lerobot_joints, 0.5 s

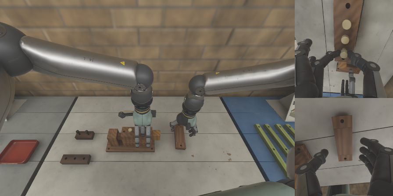R joints 104 49 -124 120 -65 -4 -98, 432 -255 80, 0 0 -100, -26 -97 0, 75, tips 0 -47 145, 23 45 147, 0 45 147, -23 46 147. L joints 109 2 -111 104 -66 15 1, 429 -48 161, -2 0 -100, 98 -18 -3, 11, tips 0 15 144, 23 -78 145, 0 -14 146, -23 -78 145. Torso joints 756. Base. Camera 135 -16 684, 68 -12 -73, -17 -99 0
{"right_j1.pos": 103.9, "right_j2.pos": 49.3, "right_j3.pos": -124.3, "right_j4.pos": 120.3, "right_j5.pos": -64.8, "right_j6.pos": -3.8, "right_j7.pos": -97.7, "right_grip.pos": 59, "right_thumb_x.pos": 0.0, "right_thumb_y.pos": -47.0, "right_thumb_z.pos": 145.1, "right_index_x.pos": 23.0, "right_index_y.pos": 45.4, "right_index_z.pos": 146.8, "right_middle_x.pos": 0.0, "right_middle_y.pos": 45.5, "right_middle_z.pos": 147.0, "right_ring_x.pos": -23.0, "right_ring_y.pos": 45.5, "right_ring_z.pos": 146.9, "left_j1.pos": 109.1, "left_j2.pos": 2.1, "left_j3.pos": -111.0, "left_j4.pos": 103.5, "left_j5.pos": -65.9, "left_j6.pos": 15.2, "left_j7.pos": 0.6, "left_grip.pos": 9, "left_thumb_x.pos": 0.0, "left_thumb_y.pos": 15.5, "left_thumb_z.pos": 144.3, "left_index_x.pos": 23.0, "left_index_y.pos": -78.0, "left_index_z.pos": 144.8, "left_middle_x.pos": 0.0, "left_middle_y.pos": -13.6, "left_middle_z.pos": 146.2, "left_ring_x.pos": -23.0, "left_ring_y.pos": -77.6, "left_ring_z.pos": 144.9, "t1.pos": 756.4, "forward.pos": 0.0, "left.pos": 0.0, "turn_left.pos": 0.0}

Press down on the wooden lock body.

{"right_j1.pos": 104.0, "right_j2.pos": 49.4, "right_j3.pos": -124.3, "right_j4.pos": 120.3, "right_j5.pos": -64.9, "right_j6.pos": -3.7, "right_j7.pos": -97.8, "right_grip.pos": 60, "right_thumb_x.pos": 0.0, "right_thumb_y.pos": -47.2, "right_thumb_z.pos": 145.0, "right_index_x.pos": 23.0, "right_index_y.pos": 45.8, "right_index_z.pos": 146.8, "right_middle_x.pos": 0.0, "right_middle_y.pos": 45.9, "right_middle_z.pos": 147.0, "right_ring_x.pos": -23.0, "right_ring_y.pos": 45.9, "right_ring_z.pos": 146.9, "left_j1.pos": 108.3, "left_j2.pos": 1.7, "left_j3.pos": -111.9, "left_j4.pos": 103.2, "left_j5.pos": -65.0, "left_j6.pos": 14.1, "left_j7.pos": 0.6, "left_grip.pos": 0, "left_thumb_x.pos": 0.0, "left_thumb_y.pos": 12.3, "left_thumb_z.pos": 142.6, "left_index_x.pos": 23.0, "left_index_y.pos": -77.9, "left_index_z.pos": 144.9, "left_middle_x.pos": 0.0, "left_middle_y.pos": -7.2, "left_middle_z.pos": 143.7, "left_ring_x.pos": -23.0, "left_ring_y.pos": -78.4, "left_ring_z.pos": 144.9, "t1.pos": 756.3, "forward.pos": 0.1, "left.pos": -0.1, "turn_left.pos": 0.0}
